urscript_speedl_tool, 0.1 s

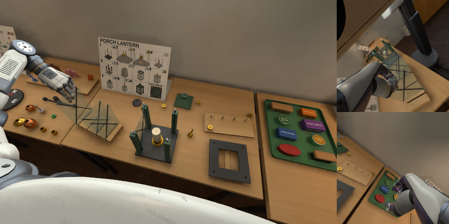R 482 348 187, 0 100 0, 26 0 97, 22, tips 15 21 124, 15 73 125, 6 43 74, -10 40 66, -21 40 59. L -440 503 425, 14 99 -7, -88 16 44, 0, tips 15 -39 124, 23 -51 126, 5 -52 124, -9 -41 57, -21 -41 53. Base. Head 14 55. Camera 1455, 0 82 57, 100 0 0

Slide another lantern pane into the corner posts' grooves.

speedl(in_tool([0.000, 0.000, 0.000, 0.00, 0.00, 0.00]), a=5) # right
rq_move(196) # right
set_thumb([0.000, 0.000, 0.000]) # right
set_index([0.000, 0.000, 0.000]) # right
set_middle([0.000, 0.000, 0.000]) # right
set_ring([0.000, 0.000, 0.000]) # right
set_little([0.000, 0.000, 0.000]) # right
speedl(in_tool([0.000, 0.000, 0.000, 0.00, 0.00, 0.00]), a=5) # left
rq_move(255) # left
set_thumb([0.000, 0.000, 0.000]) # left
set_index([0.000, 0.000, 0.000]) # left
set_middle([0.000, 0.000, 0.000]) # left
set_ring([0.000, 0.000, 0.000]) # left
set_little([0.000, 0.000, 0.000]) # left
set_base([0.000, 0.000, 0.00])
set_head([0.00, 0.00])
